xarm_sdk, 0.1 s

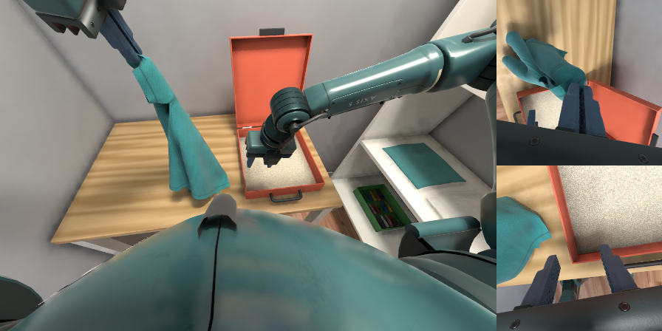R 391 -81 154, 21 17 -96, 0 -99 -17, 50. L 440 141 429, 45 0 -90, 86 -26 43, 3. Base. Camera 103 -10 533, 60 -8 -80, -13 -99 0
right.set_servo_cartesian([390.6, -80.8, 154.3, -169.9, -11.7, -2.2])
right.set_gripper_position(385)
left.set_servo_cartesian([439.9, 141.0, 428.8, 154.4, -6.8, 76.2])
left.set_gripper_position(27)
base.move(0.0, 0.0, 0.0)

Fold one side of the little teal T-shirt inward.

right.set_servo_cartesian([393.5, -74.2, 153.3, -169.9, -11.3, -2.1])
left.set_servo_cartesian([461.2, 140.6, 408.2, 153.9, -6.9, 76.3])
left.set_gripper_position(0)
